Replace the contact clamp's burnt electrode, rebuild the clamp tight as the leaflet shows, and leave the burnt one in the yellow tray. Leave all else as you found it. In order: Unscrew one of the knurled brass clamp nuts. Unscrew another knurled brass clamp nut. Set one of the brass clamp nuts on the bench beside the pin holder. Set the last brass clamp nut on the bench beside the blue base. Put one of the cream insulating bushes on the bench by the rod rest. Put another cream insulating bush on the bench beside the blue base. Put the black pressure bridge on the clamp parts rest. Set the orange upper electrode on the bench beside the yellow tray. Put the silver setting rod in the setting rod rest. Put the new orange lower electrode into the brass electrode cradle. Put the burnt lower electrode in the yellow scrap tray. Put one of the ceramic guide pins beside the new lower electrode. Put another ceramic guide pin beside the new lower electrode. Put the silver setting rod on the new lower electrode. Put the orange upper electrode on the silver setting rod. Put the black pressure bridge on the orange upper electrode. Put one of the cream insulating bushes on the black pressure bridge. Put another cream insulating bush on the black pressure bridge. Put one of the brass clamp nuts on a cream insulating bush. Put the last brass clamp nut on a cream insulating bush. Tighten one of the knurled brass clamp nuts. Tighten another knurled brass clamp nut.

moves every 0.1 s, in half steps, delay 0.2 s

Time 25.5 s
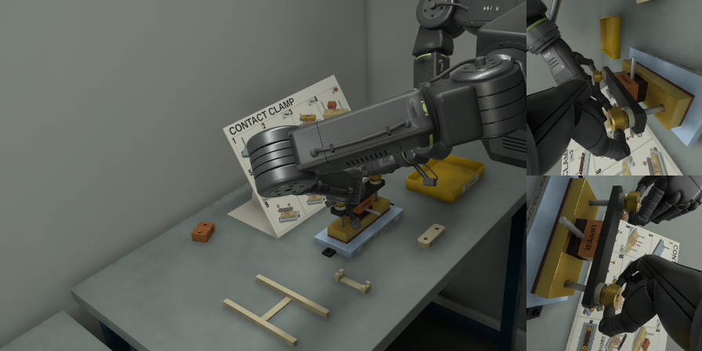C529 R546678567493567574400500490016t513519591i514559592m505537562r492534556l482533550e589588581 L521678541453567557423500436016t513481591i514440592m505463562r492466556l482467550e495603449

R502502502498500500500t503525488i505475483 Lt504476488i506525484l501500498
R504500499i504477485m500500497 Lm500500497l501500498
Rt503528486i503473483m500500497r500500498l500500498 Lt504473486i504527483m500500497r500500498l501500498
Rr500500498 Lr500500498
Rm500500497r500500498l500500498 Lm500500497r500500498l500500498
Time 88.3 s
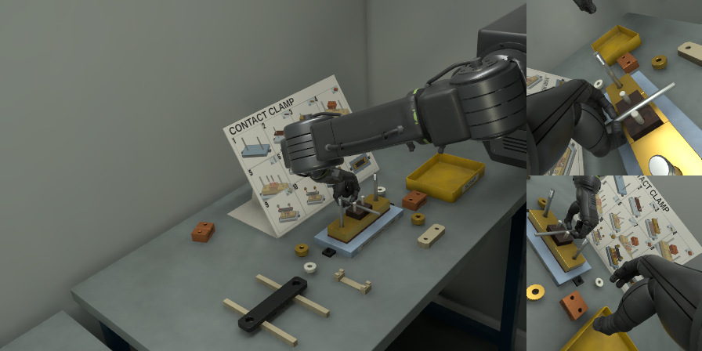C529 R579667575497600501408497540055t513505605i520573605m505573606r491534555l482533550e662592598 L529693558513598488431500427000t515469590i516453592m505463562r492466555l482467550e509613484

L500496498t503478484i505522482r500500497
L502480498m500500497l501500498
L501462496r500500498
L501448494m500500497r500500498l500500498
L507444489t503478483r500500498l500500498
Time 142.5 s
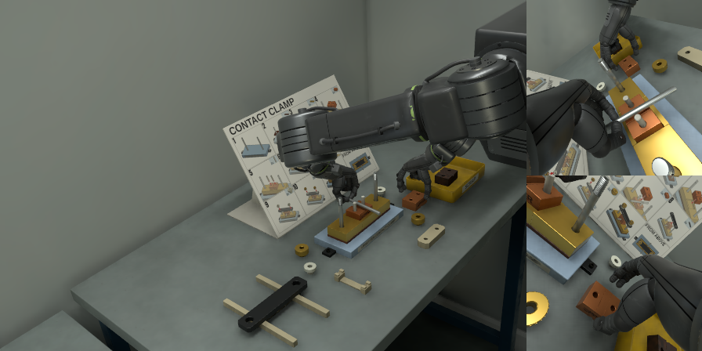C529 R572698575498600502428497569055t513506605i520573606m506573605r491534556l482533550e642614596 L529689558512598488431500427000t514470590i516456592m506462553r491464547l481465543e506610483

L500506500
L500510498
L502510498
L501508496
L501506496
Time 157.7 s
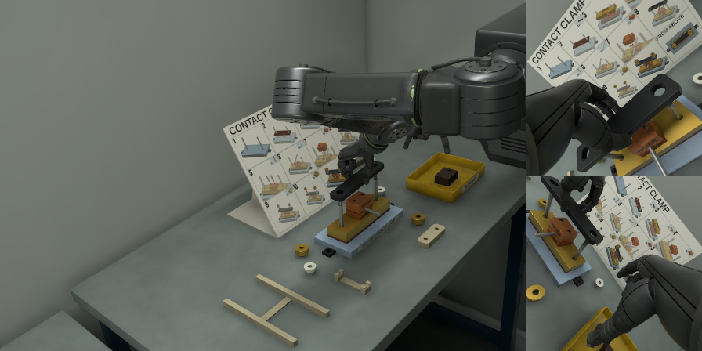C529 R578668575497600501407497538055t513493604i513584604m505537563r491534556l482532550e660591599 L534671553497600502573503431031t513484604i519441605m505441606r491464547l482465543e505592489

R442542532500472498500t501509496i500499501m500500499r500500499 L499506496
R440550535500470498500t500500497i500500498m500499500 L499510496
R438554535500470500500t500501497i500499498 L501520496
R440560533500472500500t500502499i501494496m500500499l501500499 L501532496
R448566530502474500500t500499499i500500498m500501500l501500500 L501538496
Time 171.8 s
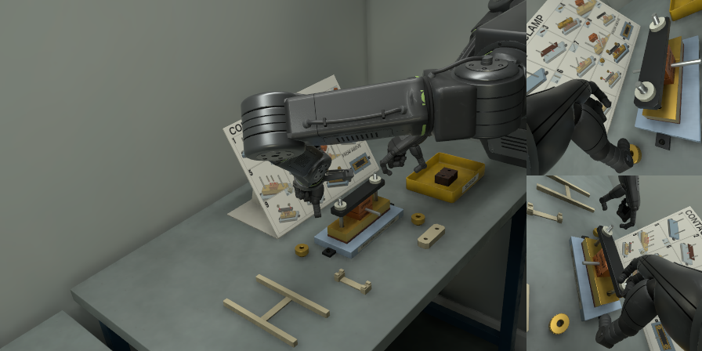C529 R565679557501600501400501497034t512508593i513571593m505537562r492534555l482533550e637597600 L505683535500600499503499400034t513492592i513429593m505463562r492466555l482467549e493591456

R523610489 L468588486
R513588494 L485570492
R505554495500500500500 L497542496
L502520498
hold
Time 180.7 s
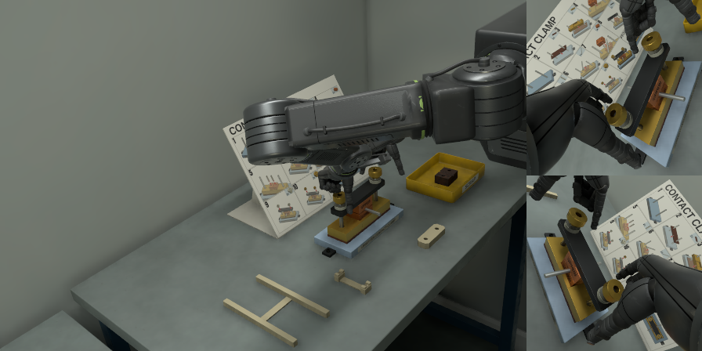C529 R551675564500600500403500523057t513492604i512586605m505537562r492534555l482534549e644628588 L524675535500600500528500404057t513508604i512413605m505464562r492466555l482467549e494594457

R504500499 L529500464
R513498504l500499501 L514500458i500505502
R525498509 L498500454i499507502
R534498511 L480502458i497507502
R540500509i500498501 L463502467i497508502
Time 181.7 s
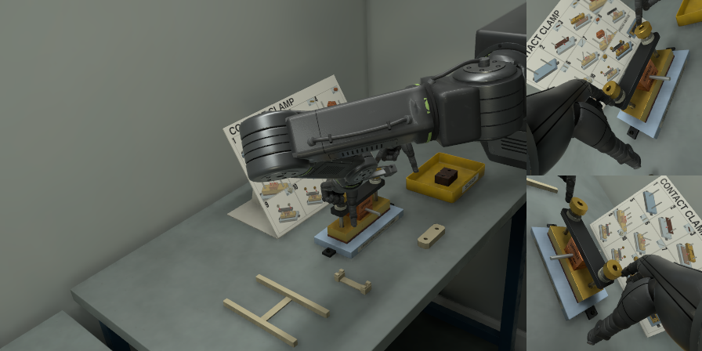C529 R560675566500600500403500524059t513492604i508591602m505537562r492533555l482533551e654625589 L521676526500600500528500404054t513507604i513419606m505464562r492466555l482467550e493594448

R481502438 L531498530i503494499
R461500465i502500500 L540500514i504496500
R455498494i499505499 L545500502i505500501
R463498521i498506498 L544500484i505503502
R475498536i498504499 L536500469i505506503
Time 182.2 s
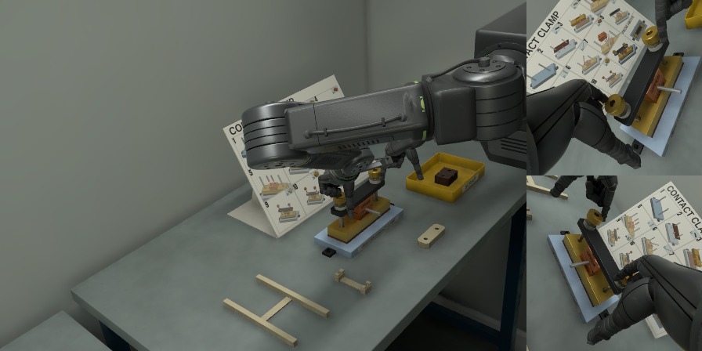C529 R557675557500600500403500523054t513492604i515581606m505537562r492533555l482533551e647630586 L524675533500600500529500404059t513507604i510409602m505464562r492466555l482467550e494595457

R493498539 L518502457i503508503
R510498541 L500502456i500509503
R525500533 L480502460i498508503e494486460
R538500523i497494502 L466500471i496506502
R543502506i497491503 L454500490i493504501
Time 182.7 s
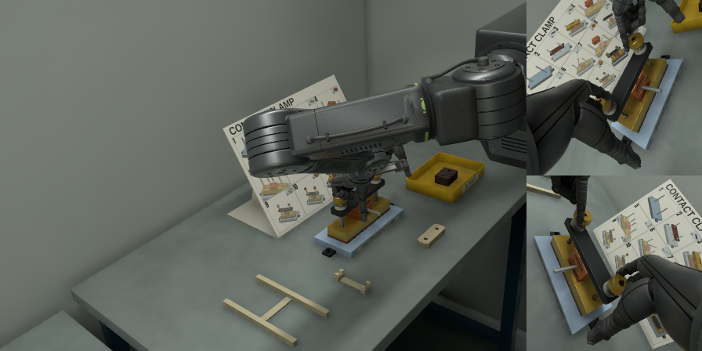C529 R554675564500600500403500522060t513492604i515592603m505537562r492533555l482533551e648627588 L529675527500600500528500404057t513507604i519412605m505464562r492466555l482467550e493596451

R542502486i498488504 L455500508i495500499
R536502469i501488504 L470498529i497497499
R524500454i504489504 L492498542i498495499
R502500445i504491503 L512498541i500494498
R482502444i505495502e462524491 L529500534i502491498
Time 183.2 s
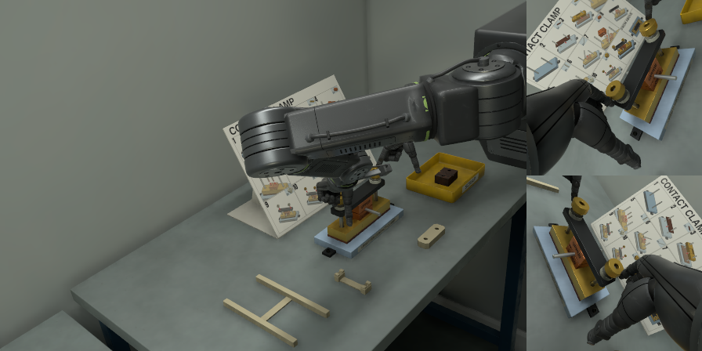C529 R561675565499600501403499525057t513492604i508587604m505537562r492533555l482533551e654626588 L521676528500600500528500404053t513508604i512421607m505464562r492466555l482467550e493593450

R464500471i502503500 L543500520i504491498
R459500498i501506499 L553502505i505494499
R467500523i500506498 L549500487i506499501e503510510
R477498536 L538500470i505504502e501508492
R491498540i499502499 L516500459i503506503e497498476
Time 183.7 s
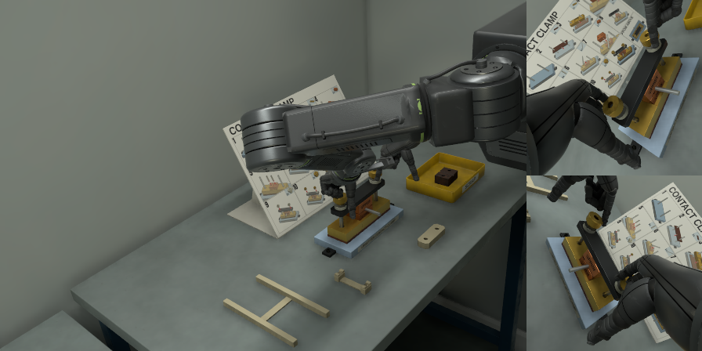C529 R555675559500600500403500523056t513492604i514585605m505537562r492533555l482533551e646630587 L527676533500600500529500404060t513508604i513407602m505464562r492466555l482467550e494596457

R508498543 L498502456i500506502
R526500539i494503498 L479502463i500506502
R540502529i493499500 L466502475i496508503
R548504507i493494501 L454502490i492507502
R545502488i497491503 L451500509i491502500
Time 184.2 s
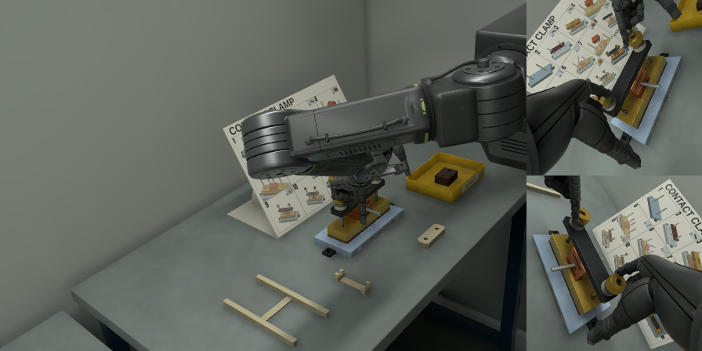C529 R555675566500600500402500522061t513492604i515594602m505537562r492533555l482533551e649626589 L528676525500600501527501404057t513507604i523412605m505464562r492466555l482467550e493595449

R532502469i501490504 L466498529i494497499
R520500457i503491504 L486498544i495493498
R500502445i504491503 L512498545i496492497e503502552
R481502440 L531498536i499491497e506506554
R463500467i503500500 L543498518i501494498e506510540
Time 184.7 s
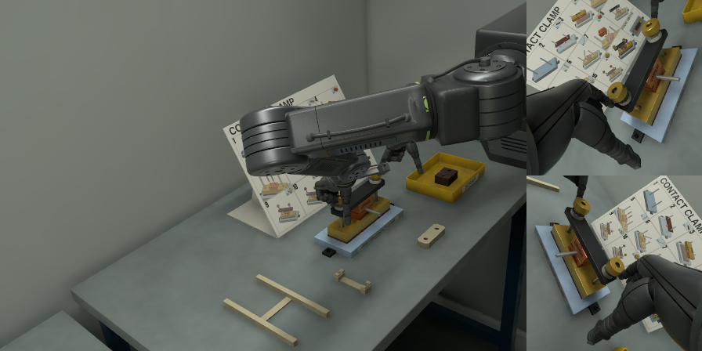C529 R562675563499600500403499525055t513492604i509583605m505537562r492533555l482533551e654627587 L521676530500600500529500404053t513508604i509420606m505464562r492466555l482467550e493594452

R459498496i501504499 L551500501i502497499e503510524
R465498521i501505499 L546502483i503500500
R476498534 L538502468i504503502
R493498539i499503499 L518502457i504506503
R508498541i498503499 L499502454i501508503
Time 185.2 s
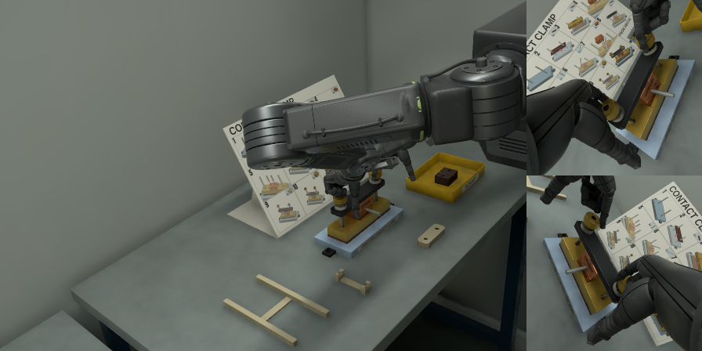C529 R554676560500600500403500523056t513492604i514584605m505537562r492533555l482533551e646630587 L528676533500600500529500404060t513507604i511407602m505464562r492466555l482467550e494596457

R525498535 L478502459i499508503
R538500523i497496501 L464502471i497509503
R543500504i496493502 L452502489i493509503
R540502484i497489504 L446504506i489507502
R528502468i500488504 L460502528i491499499e499486524
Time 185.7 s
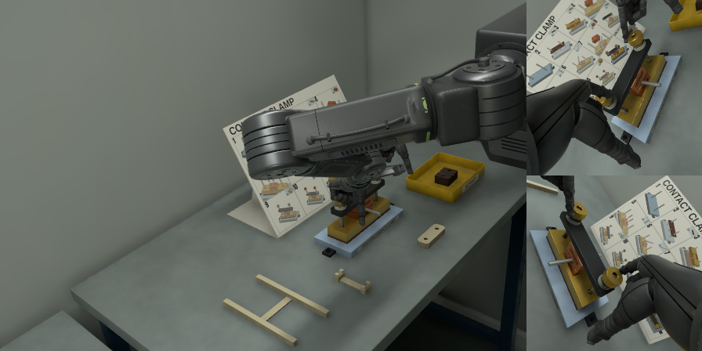C529 R558675567500600500403499523061t513492604i511594601m505537562r492533555l482533551e652626588 L526676525500600500527501404054t513507604i520419607m505464562r492466555l482467550e493595448

R518502457i504489504 L484500543i494495498e500490544
R502502445i505490503e483516492 L512498543i496495498
R485502437i505491503 L529498534i499493498
R464500459i504498501 L526498527i501493498
R456498490i501504500 L516498526i502497499
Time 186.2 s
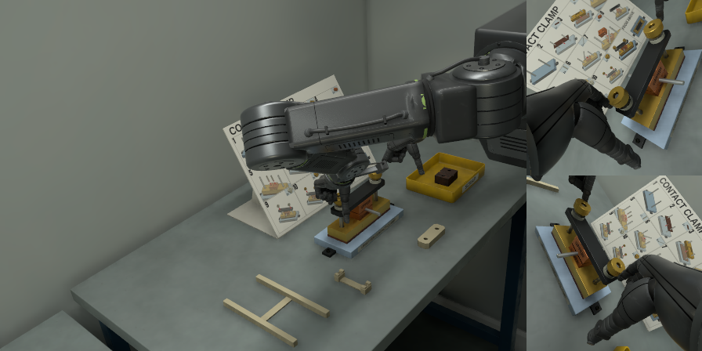C529 R561676561499600500403499525054t513492604i511580606m505537562r492533555l482533551e652629587 L521676532500600500529500404055t513508604i509417605m505464562r492466555l482467550e493594455

R463498521i500506499 Li503499500
R471500536 L504500512i503499500
R475498538i499503499 Li502499500
R478498529
R484498518
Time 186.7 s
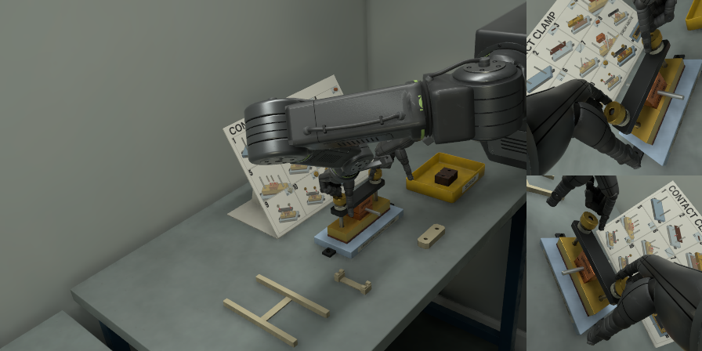C529 R553676561500600500403500523057t513492604i515585605m505537562r492533555l482533551e645629587 L523676536500600500529500404056t513507604i512415605m505464562r492466555l482467550e494594459

hold
hold
hold
hold
R523500509 L503496493
R545500516 L505494489
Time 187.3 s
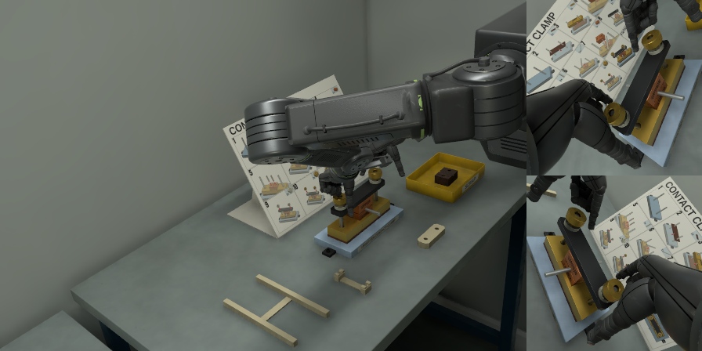C529 R550676564500600500403500523057t513492604i512586605m505537562r492533555l482533551e644629587 L523676536500600500529500404056t513507604i513415605m505464562r492466555l482467550e494594459

R555500514 L505494489
R551500505
R545500490i501494502
R539500474i502492503
R524500458i504492503
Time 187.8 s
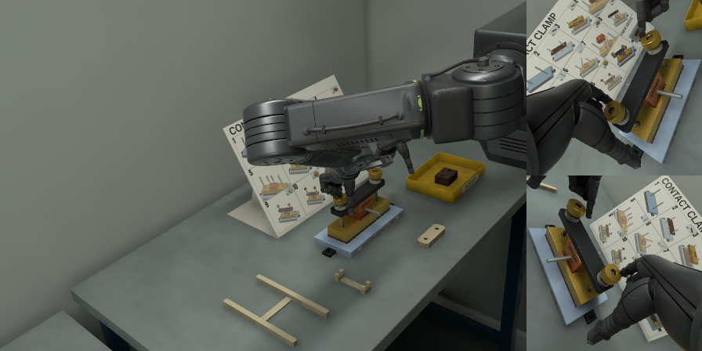C529 R558676567500600500403500523060t513492604i510592602m505537562r492533555l482533551e653626588 L524676535500600500528500404056t513507604i513415605m505464562r492466555l482467550e494594458

R507500449
R485500448i506495502 L505500491
R464500461i502501500e452522493 L512500486
R456500486i500503499 L523500481
R457500510i499503499 L533500477
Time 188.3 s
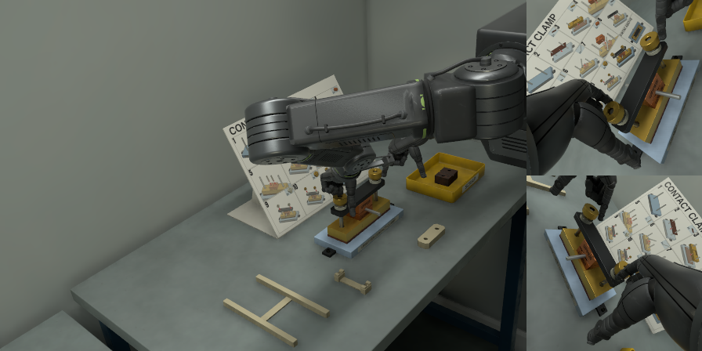C529 R561676559500600500403500523055t513492604i514583606m505537562r492533555l482533551e651630586 L524676535500600500529500404056t513507604i513414605m505464562r492466555l482467550e494594458

R470498531 L532500469
R486498540i499501500 L523500460i500506502
R504496542i497502499 L504500455i499508503e497498468
R521498537i497499500 L486502458i497508502e496494460
R534500525 L467502466i497507502e496488460
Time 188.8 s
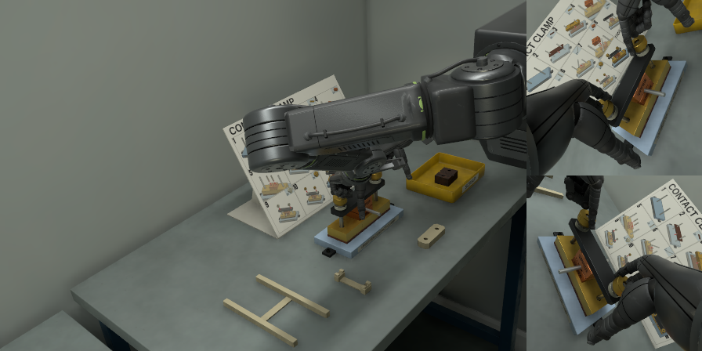C529 R554676564500600500403500522059t513492604i516591603m505537562r492533555l482533551e646629587 L530675528500600500528500404058t513507604i517411604m505464562r492466555l482467550e493596454

R542502508i497493502 L453502478i494506501e497486464
R541502488i499491503 L452500503i495501500e496480488
R537502473i501492503 L463498523i495499499
R527502460i503494502 L485498538500498500500i498496499
R511502450 L504498544i500496499
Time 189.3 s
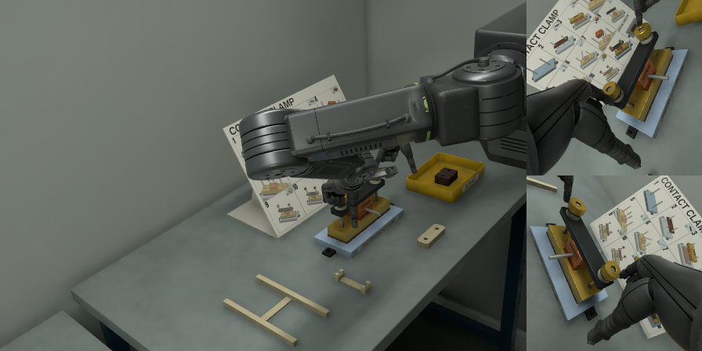C529 R560676566500600500403500524057t513492604i509586604m505537562r492533555l482533551e654626588 L522676525500600500528500404054t513508604i513418606m505464562r492466555l482467550e493593449

R487500449i504499501 L523498537i502494499
R468500462i502505499 L536500525i504494499
R460500488i501507498 L546500508i505497500
R461498512 L549500491i506500501
R472496530 L539500474i505504502e499506494
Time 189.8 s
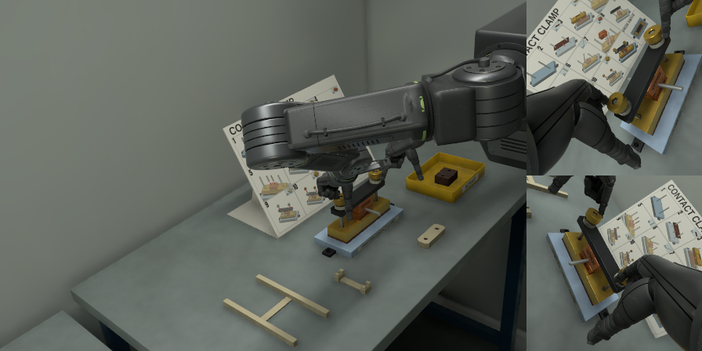C529 R558676558500600500403500523055t513492604i513583606m505537562r492533555l482533551e649631586 L523676533500600500530500405058t513508604i510410603m505464562r492466555l482467550e494595457

R486496540i499504499 L525500460i503507503e499504482
R504498544i498506498 L504500457i501508503e495496466
R520500544i496505498 L486502460i498508503e496494460
R534502529i495500500 L469502470i495508503
R544502512i495496501 L456502478i492508502
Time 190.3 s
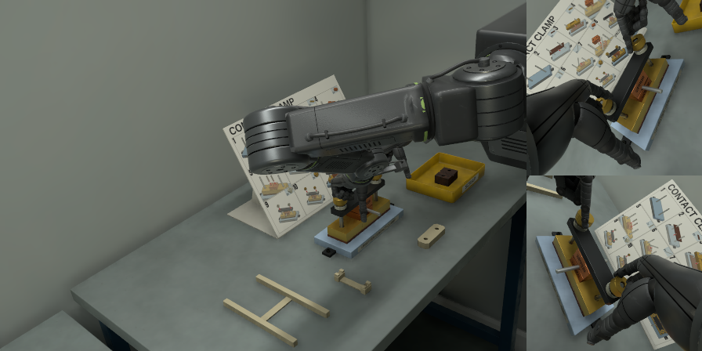C529 R554676564500600500402500522059t513492604i518590604m505537562r492533555l482533551e648628587 L529676527500600501528500404058t513507604i520410604m505464562r492466555l482467550e493595452

R543502492i495492503 L451502499i489506501
R535502475i497488504 L452502521i489501500
R523502460i500487505 L469500541i495497499
R509500450i503491503e491512493 L487498548i498496499
R491500439 L513496547i501496499
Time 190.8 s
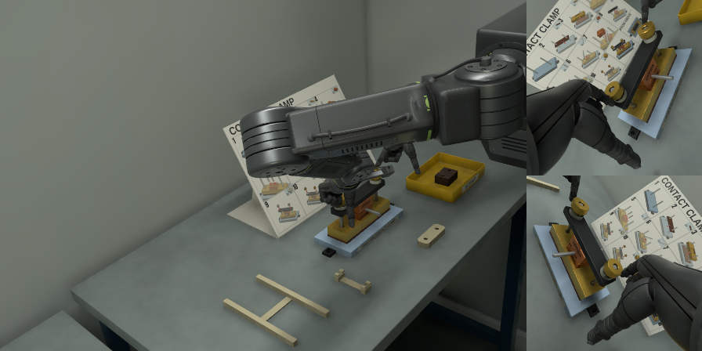C529 R561676565500600501403499525058t513492604i508588603m505537562r492533555l482533551e655627587 L520676528500600500529500404054t513508604i511419606m505464562r492466555l482467550e493593450

R468500442i504498501 L527496537i502496499e506502554
R450498473i502503500 L523498521
R442500506i501505499 L514500512
R453498539
R471498553
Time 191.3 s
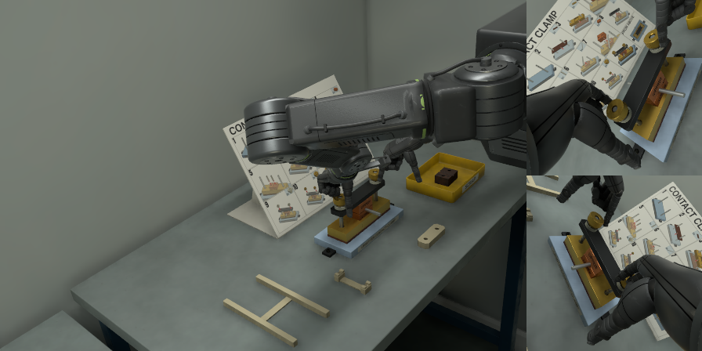C529 R556676557500600500403500523055t513492604i512583606m505537562r492533555l482533551e646631585 L523676535500600500529500404056t513508604i513416605m505464562r492466555l482467550e494593459

R488496542
R497498521
hold
hold
hold
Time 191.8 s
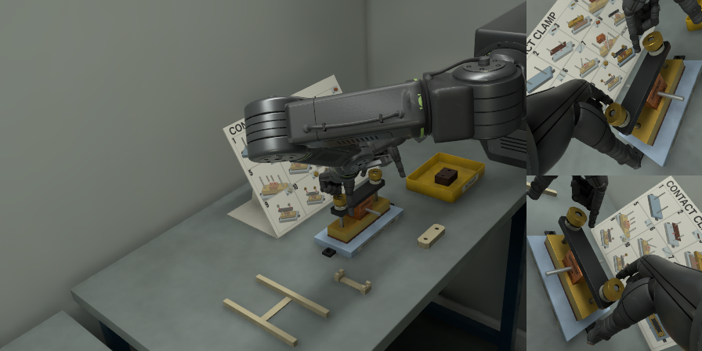C529 R551676565500600500403500523057t513492604i512586605m505537562r492533555l482533551e644629587 L524676536500600500529500404055t513508604i513416605m505464562r492466555l482467550e494594459

hold
R492506499500460498500t500506500i500494499 L497506507498490500500t500495500i500504499
R484512500501418494500t500510496i500488491 L494510513496478499500t500491496i500510492
R480512503501388494500t499513490i500487489 L492512517493470497500t500487490i500511490
R482506505501380494500t500511487i501490487 L494510515493466497500t500489487i500510486
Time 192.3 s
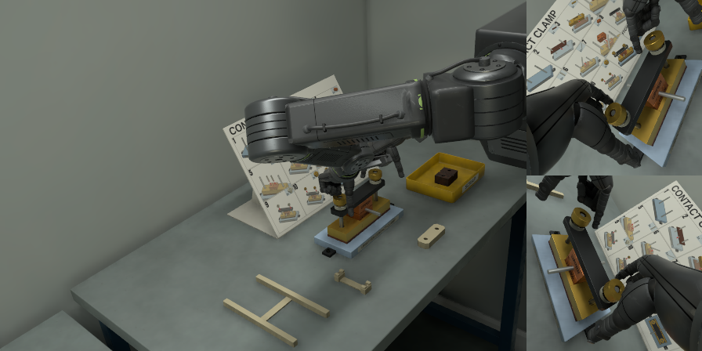C529 R549677564502600501400502503048t513497604i512578604m505537562r492533555l482533551e642627589 L523677537500600499534499406048t513503604i513422605m505464562r492466555l482467550e494595461

R484500504501380494500t500510489i501490493 L496506513493466497500t500490489i500509492
R486498502501380496500t501511494i501490497 L497502507493466497500t501489494i501510496e508508529
R492496497503378495500t501511498i501490500 L499500504493466497500t501489497i501510499
R495496495504376497500t501511499i500495500 L500498500493466497500t501489499i501505499
R499494494506376497500i501495500e407480485 L502498500495468497500i501505500
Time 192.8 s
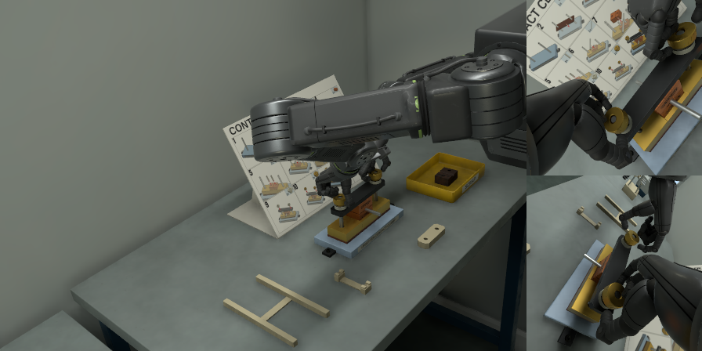C529 R546679566505600507436508424021t513515591i514562592m505537562r492533555l482533551e629618593 L522678540504600494557493418022t514485591i514438592m505464562r492466555l482467550e496597467

R501496494506376497500t500501499i501495498l500500499e397454486 L502498498495468495500t500501500i501502499
R501496494508376499500t499511496i503485493m500500498r500500498l500500498e391430487 L500500500495468495500t501491497i502512495m500500498r500500498l500500499
R499496496508382499500t500522490i505478486m500500497l501500498e397426482 L500500500495468495500t503480492i504521488m500500497l501500498
R498494498506418499500t500525488i505477485r500500497l501500498 L500498498495478497500i503519490r500500497
R498494498t500525488i506475484m500500497l501501498 L501498496498488498500t503482493i503517493m500500497l501499498
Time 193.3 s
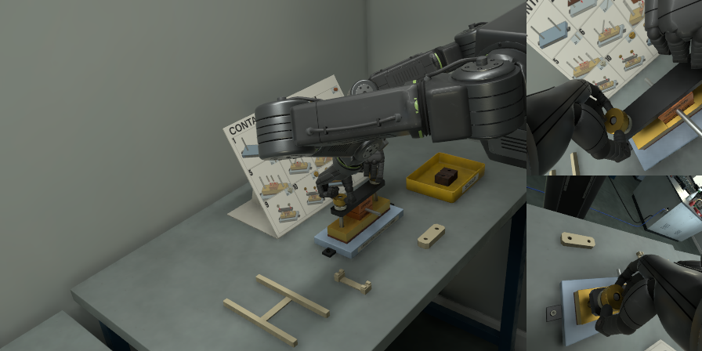C529 R546679565496599512522513403016t517518591i514557591m505537560r492533554l482533549e609609590 L522679540510599492574487434016t513482591i515443590m505463561r492466554l482467549e497599470

R498494498502486500500i505477487m500500497r500500498 Lt502486495i501513495m500500497r500500498l501500498
Rt498522490i504478488r500500498l500500498 Lt502484494i498515494r500500498
R497494496500498500500t497519491i504479489m500500497r500500498l500500498 Lt503484494i500516493m500500497r500500498l500500498
Rt497517492i503481490r500500498 Lt503483493i501517492r500500498l500500498
Rt498514493i502483492m500500498r500500498l500500498 Lt503482492i502518491m500500498r500500498
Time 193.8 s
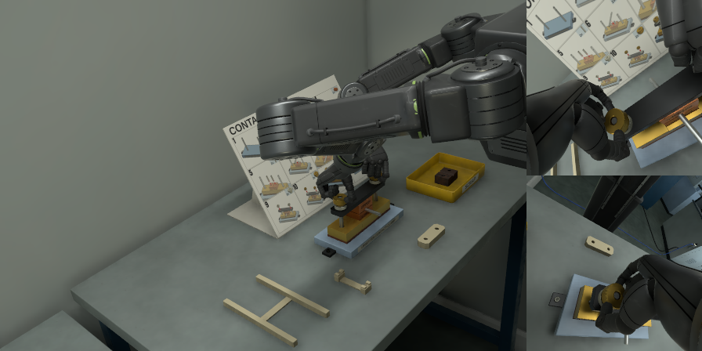C529 R546679566494599513539514409014t516520591i515557592m505537556r492533551l482533546e605606589 L522678540511599492578487439016t513481591i516442591m505463556r492467551l483467546e498599471

Rt498513494i499485493m500500498r500500498 Li502519491m500500498r500499498l500500498
R499496496t500511495i496487494r500501498l500501498
Rt500509496i499488495m500501498 Lt502486494i503515494m500499498r500499498l500499499
Ll500499499
R495496495500508500500t499508496i502489496r500501499l500501499 L500500498500508500500t501485494i503516493r500499499
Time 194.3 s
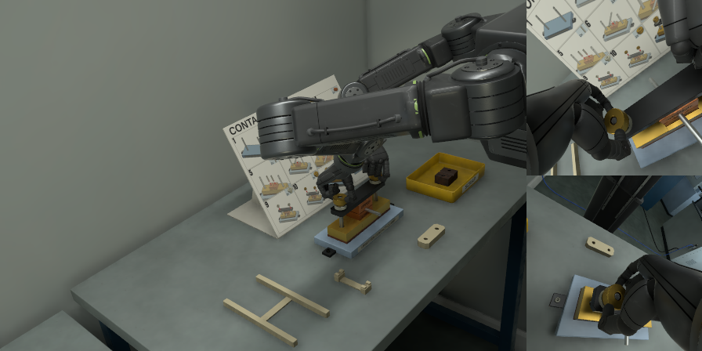C529 R547679566494599513540514409015t515520591i514558592m505537553r492534548l482534544e605606589 L522678540510599492578487439016t514481591i514442591m505463553r492466548l482467544e498599471

R495496497500544500500 L500500500500544498500t501484493i503517492l500499499e492480487
R495496497500584500500e542496522 L502500502500586498500
R496496499500614500500 L502500502498614498500t501485493i502516492r499499499
R496496501500626500500t499509496i501488495r499501500 L504500501498626500500
R496496501500632502500e565486529 L504502499498630500500e495454497
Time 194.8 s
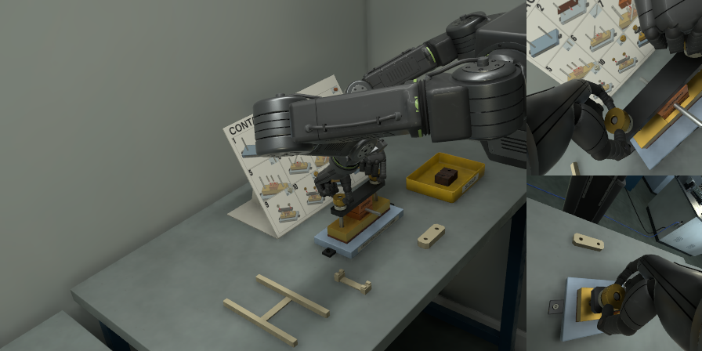C529 R546679566500599514502514401016t515519591i515557592m505538553r492535547l482535543e611606592 L522678540507599488547486413016t513481591i518442591m505462553r492465547l482465542e496595468

R496496503500630502500t499510495 L504502497500628498500e504434532
R496496503498616502500 L502500498500614498500t502484493i502518492e507452533
R498496502498600502500t500511495i502487495 L500500500502596500500t503483493i503520491e504502514
R498496502498592502500t499512495 L502500500502588502500t502482492i502521490e497554480
R500496502500600502500t500512495 L502500500500598500500e501584480
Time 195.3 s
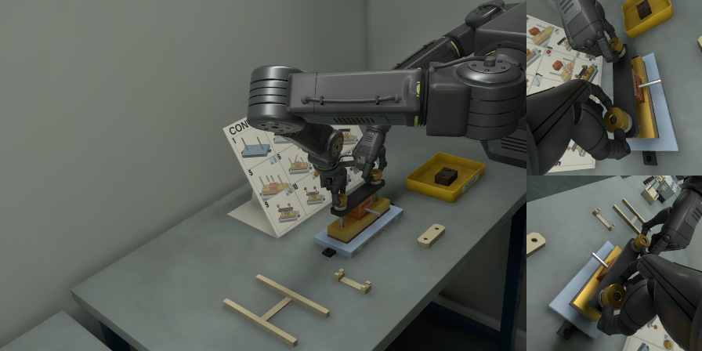C529 R547679566511599509424515437016t515519591i514557592m505538553r491536547l482535543e622601597 L522678540494599487462486409016t515480591i516441591m505462553r491464547l482465542e496585470

R498496502500610502500 L502500498498610498500t500482492i504520490
R499496504498588502500 L502500498498586498500
L501500496500548498500t500483493i503519491
R501496504500520502500 L501500496
L501500496498506500500t499484493
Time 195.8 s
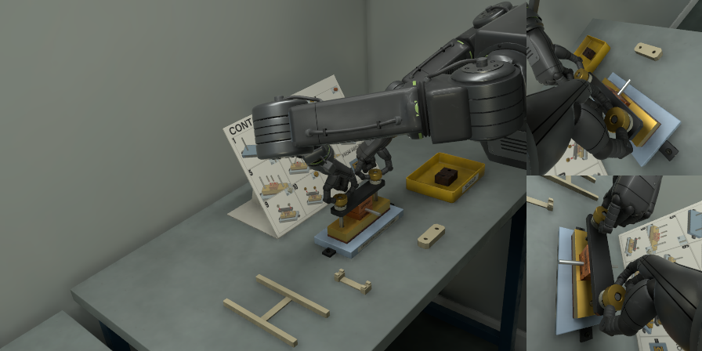C529 R547679565514599500401514494015t513519591i515557592m505538553r491536547l482535543e627605597 L522678541488599494415487449016t517481591i516441592m505462553r491464547l482465542e497598469

hold
Rt502511495
Lt504485494
Rt502506498i501493498 Lt502491497i493514493
Rt500501500i500499500 Lt500499500i499501500
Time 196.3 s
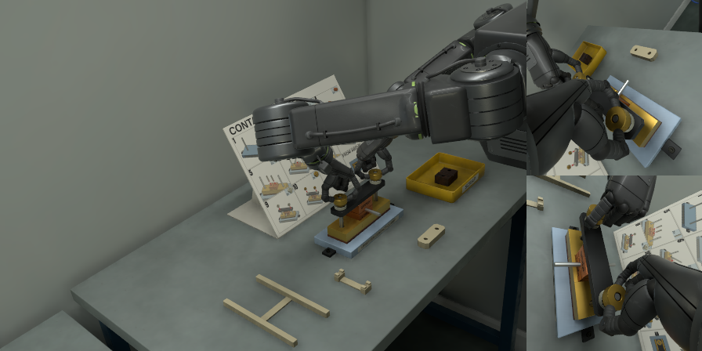C529 R547679565514599500401514497016t513519591i515557592m505538553r491536547l482535543e627605597 L522678541488599494414487451015t513480591i525443592m505462553r491464547l482465542e497599469

R501496504500500500500t500499500i500501500 Lt500501500i501499500
Rt499498500i499501500 Lt501502500i503499500
R500498500510492503500t499498499i499502499 L502500498498480500500t501503500i502499500
R501498496536478509500t499498499i500502499 L501498496498442500500t500504500i501498500e492474487
R503500492561470516500t499494499i499507499m500499503r500499502l500500501 L499496496500408500500t500507499i496492500m500501504r500501503l501502502
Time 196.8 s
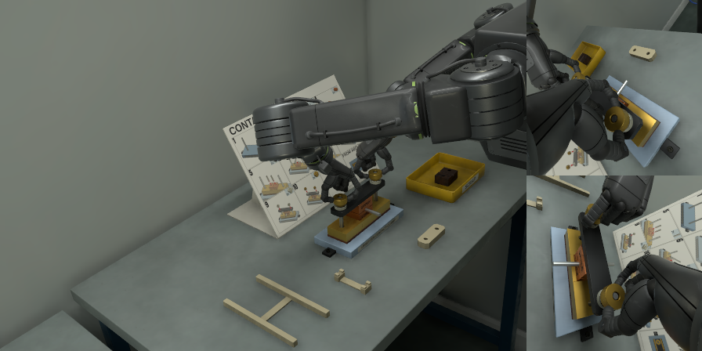C529 R546679566513599504401513495020t513516592i515560592m505538553r491536547l482535543e627605597 L522679541489599492417486445018t512482591i526441592m505462553r491464547l482465542e497598469

R505502491580474521500t500494499i499506500m500499506r500499503l500498505 L499496494500394500500t501505499i493493500m500500505l500502504e490452485
R503502492589482528500t501497500i499504500m500499507l500499504 L503498493503396504500t501502499i490495499m500500505r500501506l500501503e492492475
R501500492590482534500t501501500m500500506r500499505l501498503 L505500495510410515500t501500500m500500505r500501503l500501505e497536466
R501500490580472535500m500500504l501499503 L506502497519428536500i495500499m500500504
R503500492552442527500r500499504 L504500501530458568500i497501500m500501504r500500502l501500503
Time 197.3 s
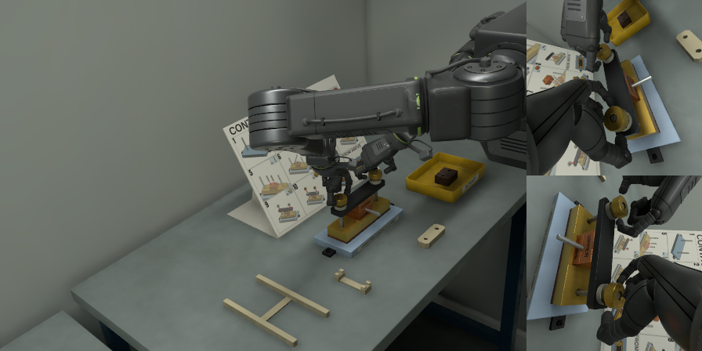C529 R546679567495583555402505483027t513512591i514566592m505536560r491534551l482534547e623612594 L522679539492599486469484406027t513487590i516434592m505463558r491466552l481467546e495594464

R505500495527418516500e548464524 L505500503535482590500
R508500501509416505500m500500501r500500502l500500501 L507496505530494585500l501500501
R508502503502430500500l500500501 L507496505522496568500r500500502
R506502501500442498500 L504498501514494555500l500500501
R502500500498448500500 L508500503513494549500e531570516
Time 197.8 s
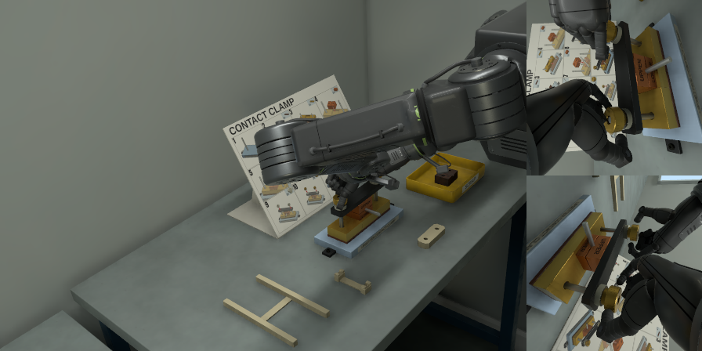C529 R545678567454566559421500439025t513513591i514566592m505536562r491534555l482532549e630607597 L521679540445584501492496400026t513487591i513435592m505464562r491466554l482467550e498608465

R502500500498458500500 L504502497510494539500e539598478
R504498499498474498500 L501502494506496525500e532582467
R504498499500488498500
hold
R500500500
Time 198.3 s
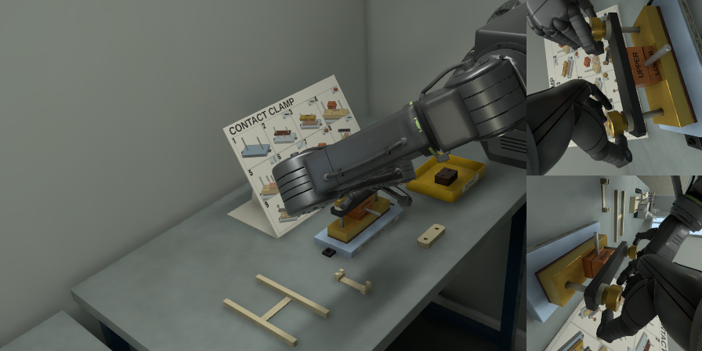C529 R545678566440567544440500420025t513513591i514566592m505536562r491534555l482532550e635604599 L521678541426568504495500400026t513487591i513435592m505464562r491466555l482467550e504622463

hold
hold
hold
Rt501504500i500495500 L502498498500498500500t501495500i501505500
R501498496t502510500i501489500 L500498498t501490500i501511500
Rt501511500i501489500 L500498498t501489500i501511500
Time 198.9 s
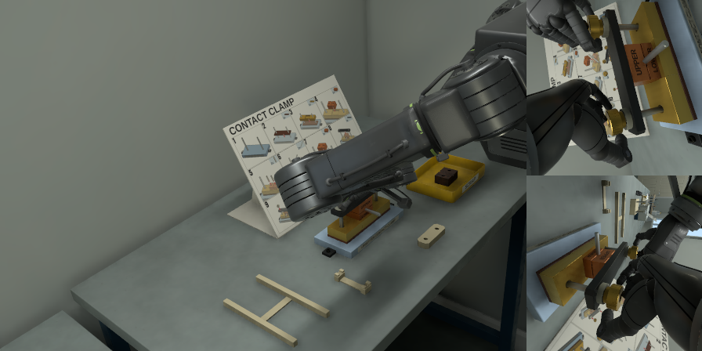C529 R545678566440567544441500420025t513513591i514566592m505536562r491534555l482532550e635604599 L521679540426567503496500400025t513487591i513435592m505464562r491466555l482467550e504623463

Ri501495500 Lt500494500i500505500
Rt500500499i501496498 Lt500499499i501505498
Rt501511495i503485492m500500498r500500498l500501498 Lt501488495i503515492m500500498r500500498l500500498
Rt502522489i505477484m500500497l501500498 Lt502477489i505523484m500500497l501500498
Rt503525487i505475483r500500497 Lt503474487i505524483r500500498
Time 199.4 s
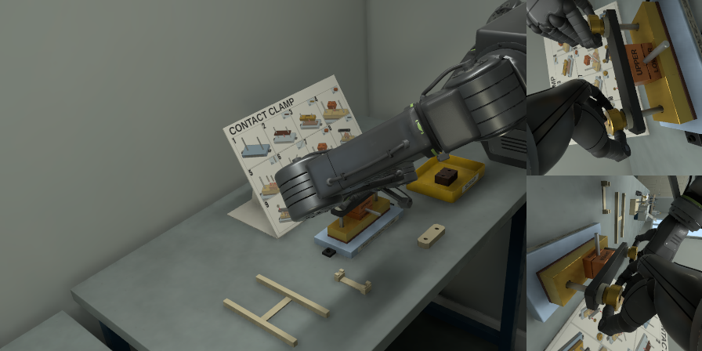C529 R545678566440567544441500420016t514518592i514558592m505536562r491534555l482532550e635604599 L521678540426567503496500400017t514482591i514442592m505464562r491466555l482467550e504623463

Rt503527486i506473482m500500497l501500498 Lt504473487i506526483m500500497r500500498l501499498
R502498498500504500500t504528485m500500497r500500498 L503498495500506500500t504472486m500500497r500500498
R499498496500532502500r500500498l500500498 L501498496500534500500r500500498l500500498
R497498496500564502500m500500497r500500498l500500498e462530487 L501498496500564500500i506527482m500500497r500500498l500500498
R497498494500582500500 L501498496500582500500
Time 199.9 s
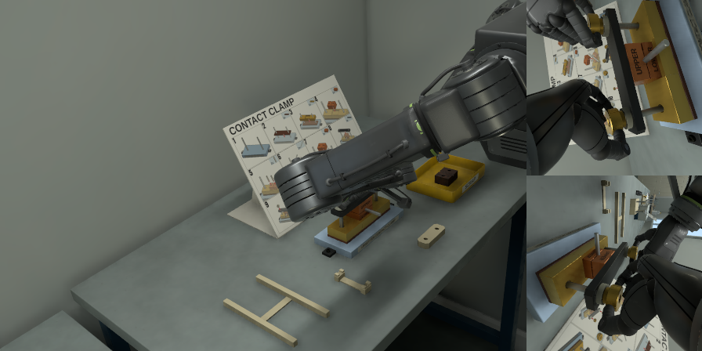C529 R545678566443567547437500423015t514519591i515558592m505537557r492534552l482533547e634604599 L521678540426567507490500400014t514480591i514443592m505464557r491466552l482466547e503622461

R497498496500582500500t504526485i506473482m500500497r500500498l500501498 L501500496500582500500t502475487i506527482m500500497r500500498l500500498
R497498496500574500500i506474483r500501498 L501500496500574500500
R499498496500564500500t504525486i505474484m500501498e445546467 L501500496500564500500t501477489i506526483m500499498r500499498l500499498
R497498494500556500500i505475485r500501498l500501499e457550466 L502500498500556500500t500479490r500499498
R497496494500548502500t504524486e503590453 L502500498500548500500t499480491i506525483
